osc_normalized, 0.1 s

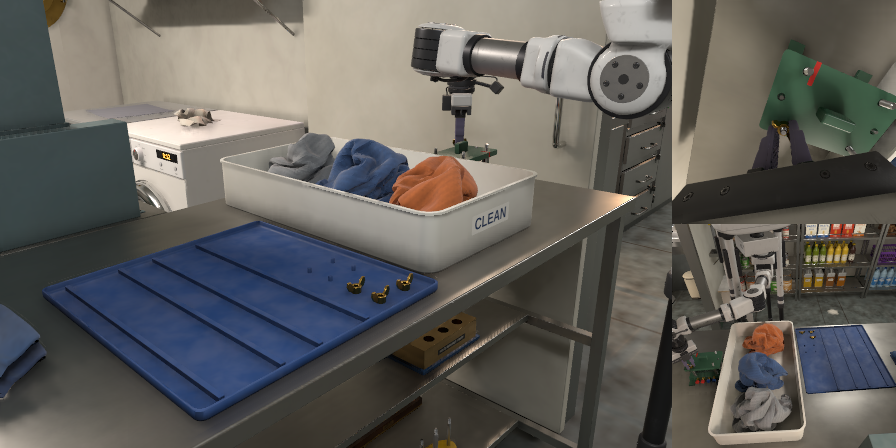R 594 -525 112, 0 0 -100, -25 97 0, 16. Base. Camera 288 906 403, 39 -86 -33, -91 -40 -3

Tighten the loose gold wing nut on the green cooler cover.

[0.000, 0.000, 0.000, 0.000, 0.000, 0.000, 0.86, 0.000, 0.000, 0.000]
